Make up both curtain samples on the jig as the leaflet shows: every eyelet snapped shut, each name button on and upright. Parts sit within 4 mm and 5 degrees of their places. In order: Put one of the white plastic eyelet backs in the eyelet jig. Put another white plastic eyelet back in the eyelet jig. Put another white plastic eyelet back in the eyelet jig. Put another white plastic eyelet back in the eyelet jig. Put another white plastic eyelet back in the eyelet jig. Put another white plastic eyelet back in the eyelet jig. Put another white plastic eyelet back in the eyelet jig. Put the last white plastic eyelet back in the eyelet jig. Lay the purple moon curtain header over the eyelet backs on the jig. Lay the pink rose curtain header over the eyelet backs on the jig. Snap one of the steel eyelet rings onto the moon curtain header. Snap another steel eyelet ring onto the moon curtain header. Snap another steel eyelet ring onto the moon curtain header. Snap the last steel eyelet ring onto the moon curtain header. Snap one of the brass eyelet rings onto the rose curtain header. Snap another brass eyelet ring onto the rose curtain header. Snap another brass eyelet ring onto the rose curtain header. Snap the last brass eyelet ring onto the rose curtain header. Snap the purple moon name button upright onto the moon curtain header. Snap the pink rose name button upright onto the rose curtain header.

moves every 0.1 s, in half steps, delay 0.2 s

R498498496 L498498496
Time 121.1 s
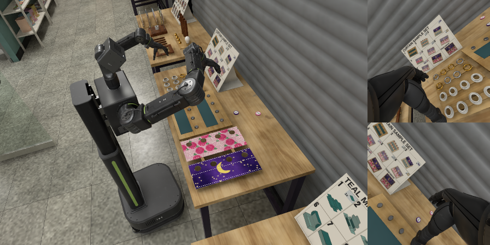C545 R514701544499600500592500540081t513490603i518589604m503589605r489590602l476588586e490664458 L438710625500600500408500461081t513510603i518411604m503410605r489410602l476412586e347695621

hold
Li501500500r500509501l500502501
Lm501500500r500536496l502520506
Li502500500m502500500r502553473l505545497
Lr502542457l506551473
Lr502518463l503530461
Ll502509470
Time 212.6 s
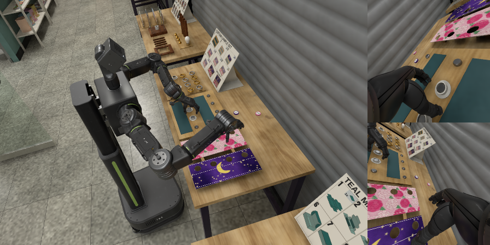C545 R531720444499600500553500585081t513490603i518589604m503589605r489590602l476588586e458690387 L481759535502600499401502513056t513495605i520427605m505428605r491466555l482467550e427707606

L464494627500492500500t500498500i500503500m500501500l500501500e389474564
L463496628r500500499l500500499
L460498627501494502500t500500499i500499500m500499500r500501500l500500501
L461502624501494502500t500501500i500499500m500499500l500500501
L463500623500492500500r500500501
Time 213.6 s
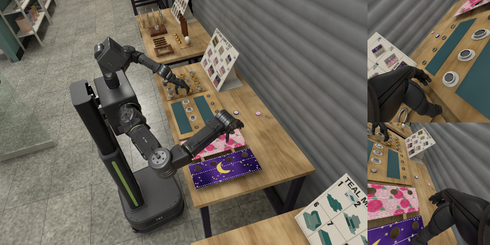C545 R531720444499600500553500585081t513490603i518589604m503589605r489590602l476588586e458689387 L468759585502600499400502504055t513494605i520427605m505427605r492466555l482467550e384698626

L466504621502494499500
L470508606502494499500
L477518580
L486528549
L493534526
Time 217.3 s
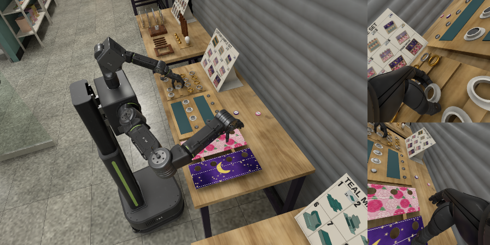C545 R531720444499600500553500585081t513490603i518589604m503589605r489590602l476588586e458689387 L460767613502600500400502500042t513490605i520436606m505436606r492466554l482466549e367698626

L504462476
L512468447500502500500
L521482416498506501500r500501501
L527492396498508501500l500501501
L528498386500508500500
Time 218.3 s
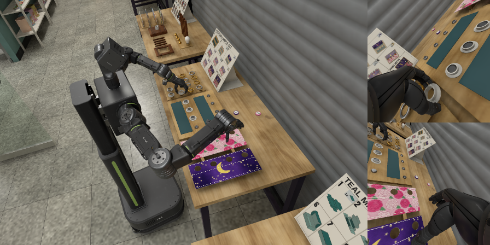C545 R531720444499600500553500585081t513490603i518589604m503589605r489590602l476588586e458689387 L468761585502600499400502506042t513490605i520436606m505436606r492467555l482467550e379700626

L530496376500510500500
L530496376499508498500
L529498374499508498500
L529498374497508499500e610524443
L532498375500508500500
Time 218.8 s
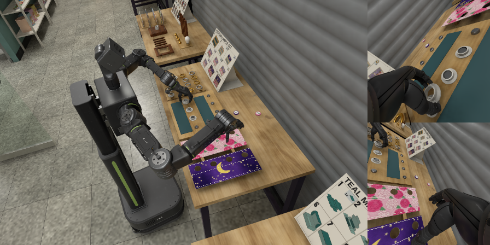C545 R531720444499600500553500585081t513490603i518589604m503589605r489590602l476588586e458690387 L475761560502600500401502512042t513490605i520436606m505436606r492467555l482467550e400704622

L532498375500508500500
L530498376499508498500
L531496378499510498500e594516416
L532496379499510498500
L532496379499510498500
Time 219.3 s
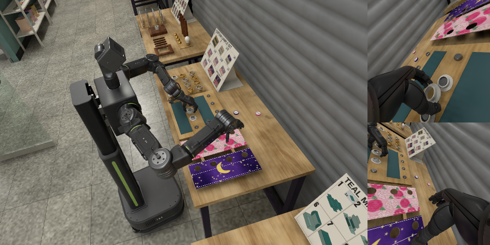C545 R531720444499600500553500585081t513490603i518589604m503589605r489590602l476588586e458689387 L482761534502600499402502517042t513490605i520436606m505436606r492467555l482467550e423710608

L527500388e576494409
L523500402499506498500e564480417
L516508428
L509516455499504498500
L503522479
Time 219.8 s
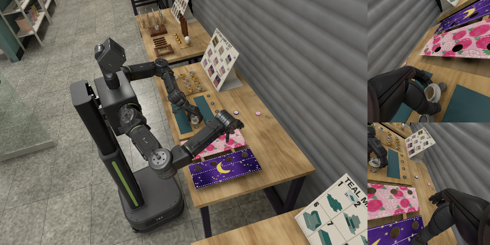C545 R531720444499600500553500585081t513490603i518589604m503589605r489590602l476588586e458690387 L488761511502600499403502523042t513490605i520436606m505436606r492467555l482467550e439710591

L501520493
L499512498
hold
L496502502
hold
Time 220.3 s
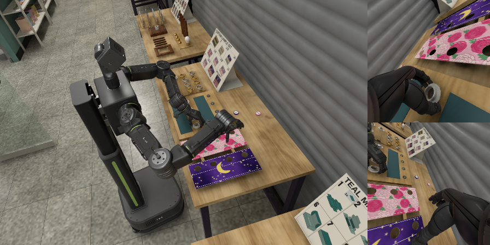C545 R531720444499600500553500585081t513490603i518589604m503589605r489590602l476588586e458689387 L489764507502600499403503524042t513490605i520436606m505436606r492467555l482467550e442711585

hold
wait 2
L498502501
L498504501
L498506501
hold
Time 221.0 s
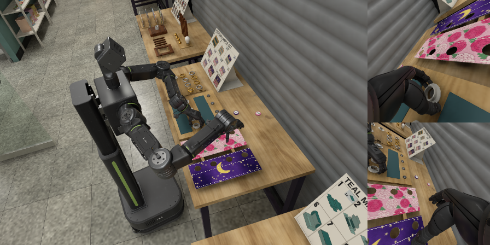C545 R531720444499600500553500585081t513490603i518589604m503589605r489590602l476588586e458689387 L489765507503600499403503524042t513490605i520436606m505436606r492467555l482467550e442711585

L498502501
hold
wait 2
Lt500499500m500501500
Lt501500500i500501500m500501500
Lt500501500i500499500m500499500
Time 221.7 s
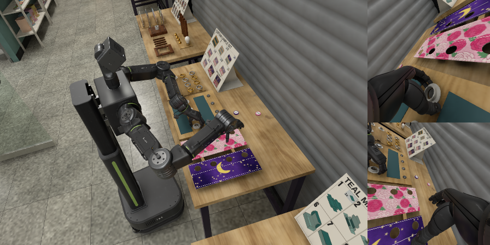C545 R531720444499600500553500585081t513490603i518589604m503589605r489590602l476588586e458689387 L489766507502600499403503524042t512490605i520436606m505436606r492467555l482467550e442712585

Lt500502500i500498500m500498500
Lt500503500i500497500m500497500
Lt500504500i500497500m500497500
Lt500508500i500493500m500493500
Lt500509500
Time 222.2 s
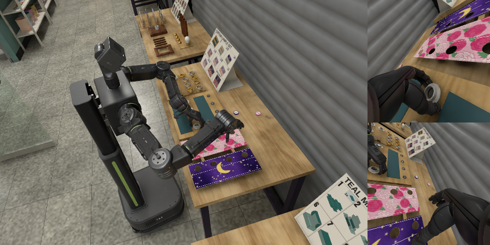C545 R531720444499600500553500585081t513490603i518589604m503589605r489590602l476588586e458689387 L489766507503600499403503524044t512491605i520434606m505434606r492467555l482467550e442712585

Lt500509499m500496499r500500501
Lt501510499m500499499
Lt501510499
Lt501511499
Lt501512499
hold
Lt502513499
Lt502513498
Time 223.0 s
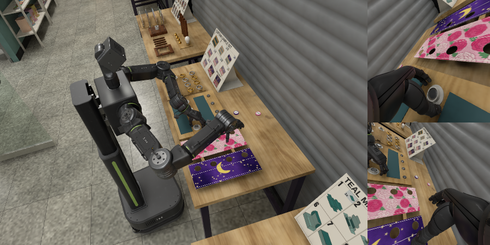C545 R531720444499600500553500585081t513490603i518589604m503589605r489590602l476588586e458689387 L490765507503600499403503524054t512493605i520427606m505427605r492467556l482467550e442712585

L494498501t502514498
L494482501
L491466504t502514498e504476504
L482458527500496500500t501504500
L469464555501494502500t499492501
L457478588501492502500t499489501
L446490611500492500500t499491501e431486594
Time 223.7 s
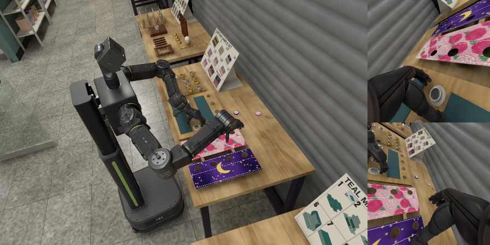C545 R531720444499600500553500585081t513490603i518589604m503589605r489590602l476588586e458689387 L488762508503600499403503524067t514506603i520427606m505427605r492467556l482467550e442709586

L437496625500490500500
L433498627500490500500
L433498627501488502500e393484595
L434498628501488502500
L437498629501488502500
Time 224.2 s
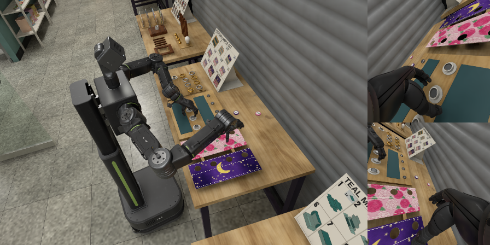C545 R531720444499600500553500585081t513490603i518589604m503589605r489590602l476588586e458689387 L478759529503600499402503518055t512494605i520427606m505427605r492467556l482467550e428706605

L439498630501490502500
L437500629501490502500e357472562
L435500630500490500500
L434500628500488500500
L435502626500488500500
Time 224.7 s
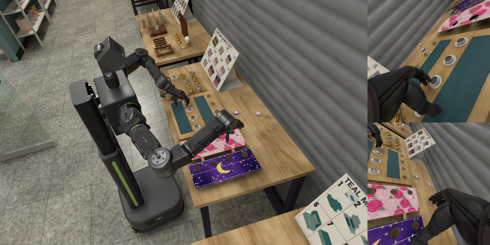C545 R531720444499600500553500585081t513490603i518589604m503589605r489590602l476588586e458689387 L465759558502600499401503510054t512494605i520427606m505427605r492467556l482467550e395701623

L436502623501488502500
L437504620501490502500
L444506608500490500500
L453510590500492500500
L467520561
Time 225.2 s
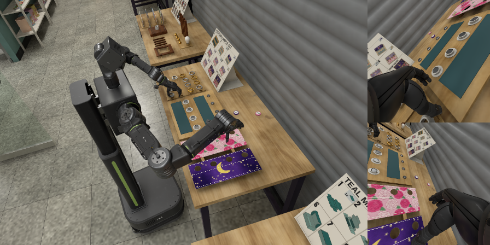C545 R531720444499600500553500585081t513490603i518589604m503589605r489590602l476588586e458689387 L452759583502600499400502502054t512494605i520427606m505427605r492467556l482467550e365696625

L480530532
L491534513
L496530502
L498524501
L497518499
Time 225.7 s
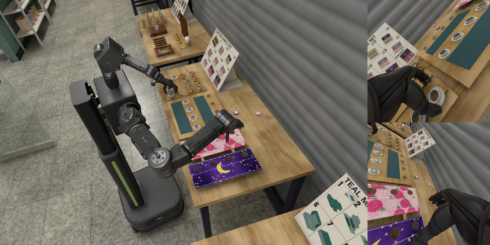C545 R531720444499600500553500585081t513490603i518589604m503589605r489590602l476588586e458689387 L447763593502600499400502500054t512494605i520427606m505427605r492467556l482467550e358696624

L498514501
L500510500
L498506501
L497504499
hold
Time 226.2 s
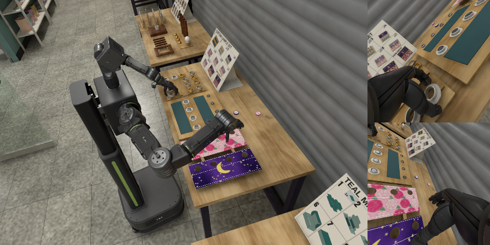C545 R531720444499600500553500585081t513490603i518589604m503589605r489590602l476588586e458689387 L447767593502600499400502500054t512494605i520427606m505427605r492467556l482467550e360697624

hold
hold
Lt500497500i500504500m500505500
hold
Lt500497500i500504500m500505500
Lt500497500i500504500m500503500
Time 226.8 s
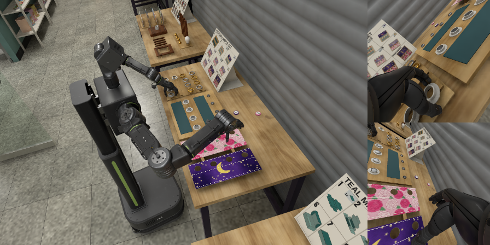C545 R531720444499600500553500585081t513490603i518589604m503589605r489590602l476588586e458689387 L447768593502600499400502500051t512493605i520429606m505430605r492467556l482467550e360697624

Lt500497500
Lt500499500i500501500
Lt500498500i500501500m500502500r500500499l501500499
Lt500497500i500501500r500500498
Li500502500m500502500l500499498
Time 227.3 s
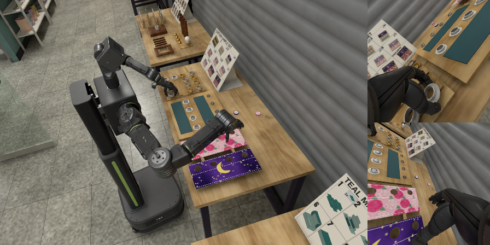C545 R531720444499600500553500585081t513490603i518589604m503589605r489590602l476588586e458689387 L447768593502600499400502500044t513490605i520434606m505433605r492467556l482467550e360697624

Lm500503500r500499498
hold
Lt500497499
Li500501499
hold
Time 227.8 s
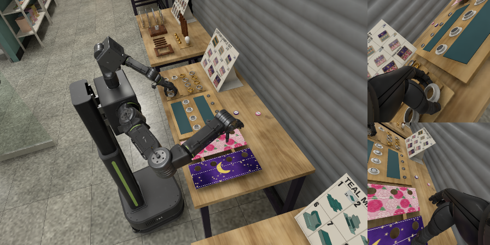C545 R531720444499600500553500585081t513490603i518589604m503589605r489590602l476588586e458689387 L447768593502600499400502500042t513489605i520435606m505435606r492466553l482466548e360697624

Lt500498500
L498496501t500499500
L498492501r500500501l501500501
L498488501m500501499
L499482498
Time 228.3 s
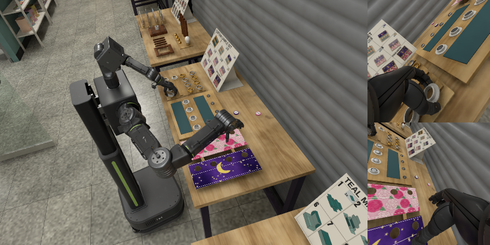C545 R531720444499600500553500585081t513490603i518589604m503589605r489590602l476588586e458689387 L447768593502600499400502500042t513489604i520435605m505435606r492466553l482466548e360697624

L499472498t500498500
L504462496t500496500m500502500
L522464478500502500500r500500499
L545474456500504500500l500500499
L567486433500506500500t500498500e605510515
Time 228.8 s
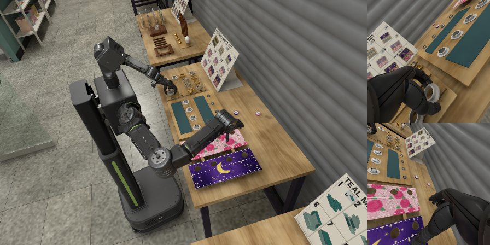C545 R531720444499600500553500585081t513490603i518589604m503589605r489590602l476588586e458689387 L447764593502600499400502499042t513489604i520435605m505435605r492466554l483466548e359696624

L581494420500508500500
L586500413500508500500t500499500
L587500410502508499500l500500501
L589500409501508497500r500500501
L591498408499508498500
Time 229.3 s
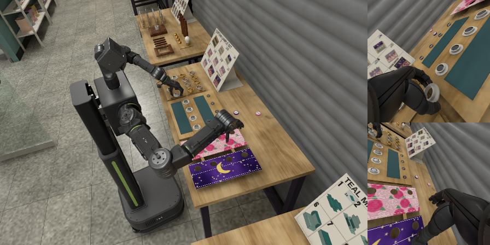C545 R531720444499600500553500585081t513490603i518589604m503589605r489590602l476588586e458690387 L460761580502600499400502504042t513489604i520435605m505435605r492466553l482466548e378698626

L594496409499508498500
L594496409499508498500t500498500e629508450
L594494409499508498500
L594496409499508498500
L593496412499508498500
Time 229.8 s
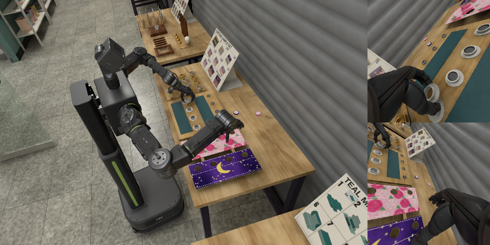C545 R531720444499600500553500585081t513490603i518589604m503589605r489590602l476588586e458690387 L479761562502600499400502509042t513489604i520435605m505435605r492466554l482466549e406701620

L590498416499508498500
L591498417499510498500e591504422
L589498418499510498500
L593498418501508497500
L593500418501508497500
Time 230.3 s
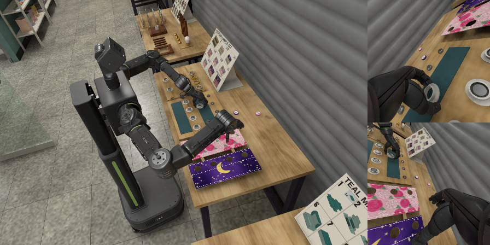C545 R531720444499600500553500585081t513490603i518589604m503589605r489590602l476588586e458689387 L499761544501600499401501515042t513489604i520435605m505435605r492466554l482466549e428703606

L594500416498508496500e569506397
L591498417498508496500
L581496424498508496500
L567498436m500501500
L546508453501504497500
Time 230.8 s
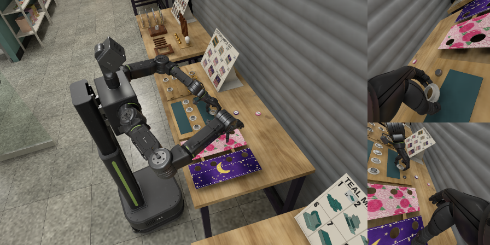C545 R531720444499600500553500585081t513490603i518589604m503589605r489590602l476588586e458689387 L518761527501600499402501521042t513489604i520435605m505435605r492466554l482466549e443703586

L526520472
L512522488t500499500i500500501
L503518496
L497510499499500498500
hold
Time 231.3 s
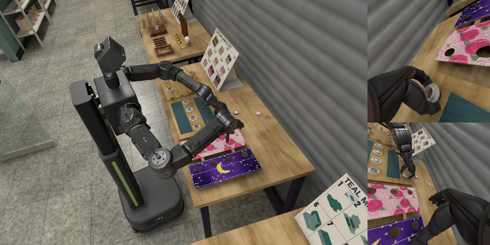C545 R531720444499600500553500585081t513490603i518589604m503589605r489590602l476588586e458689387 L528763517501600500403502524042t513489604i520435605m505435606r492466554l482466549e448705573

Ll500501501
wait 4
Lr500500501
hold
hold
L496500502
L496504502
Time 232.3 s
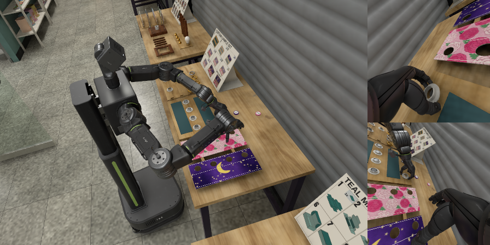C545 R531720444499600500553500585081t513490603i518589604m503589605r489590602l476588586e458689387 L528764517502600499403502524042t513489604i520435606m505435606r492466555l482467549e448706572

hold
L496504502
hold
hold
hold
hold
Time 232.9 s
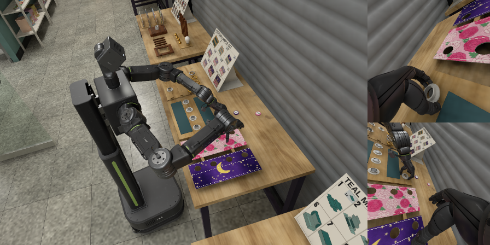C545 R531720444499600500553500585081t513490603i518589604m503589605r489590602l476588586e458689387 L527765517502600499403502524042t513489604i520435606m505435606r492466555l482467549e448707572

Lt500499500m500501500
Lt500501500i500499500m500499500
Lt500502500i500498500m500498500
Lt500503500i500497500m500498500
Lt500504500i500497500m500497500
Lt500507500i500493500m500494500
Lt500508500i500495500
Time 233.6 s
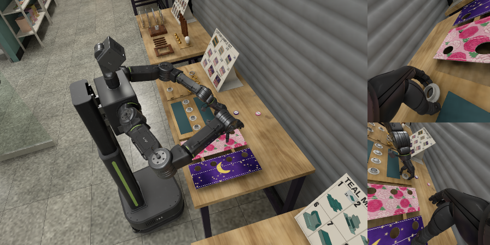C545 R531720444499600500553500585081t513490603i518589604m503589605r489590602l476588586e458689387 L527765517502600499403502524044t513489604i520433606m505433606r492466555l482467549e448707572

Lt500509500
Lt500510500
Lt500510500
Lt501511499r500500501
Lt501512499
Lt501513499l500500501
Lt501513499
Lt501514499
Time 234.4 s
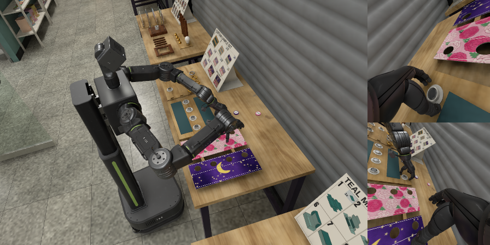C545 R531720444499600500553500585081t513490603i518589604m503589605r489590602l476588586e457689387 L528765517502600499403502524052t512492605i520427606m505427606r492466556l482467550e448707572

Lt501515499
L494490501t501515498
L493474499t501516498
L484462512t501506499
L467460532500498500500t500492501e488472548
L446470558500496500500t499489501
L426482581500494500500
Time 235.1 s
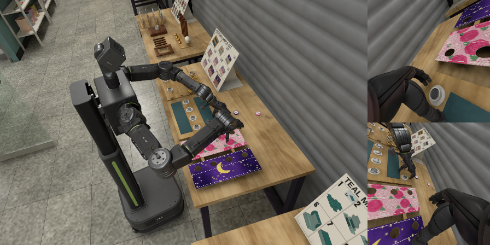C545 R531720444499600500553500585081t513490603i518589604m503589605r489590602l476588586e457689387 L526761517502600499403502524065t513504604i520427606m505427606r492466556l482467550e448705574

L414492593498492501500t500496500
L410498598499492503500e433492604
L408500599499492503500
L407500601501492502500
L406500602501492502500e414492592
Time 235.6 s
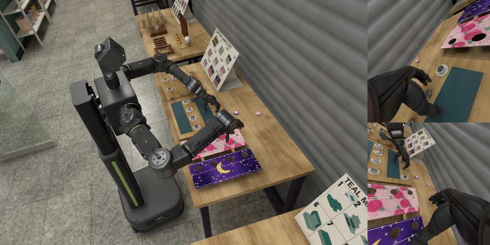C545 R531720444499600500553500585081t513490603i518589604m503589605r489590602l476588586e458689387 L512758534503600499402503519055t513494604i520427606m505427606r492466556l482467550e439702593

L406500602501492502500
L406500602501492502500
L405500601499492503500
L404500599499492503500e387486565
L405500601499492503500
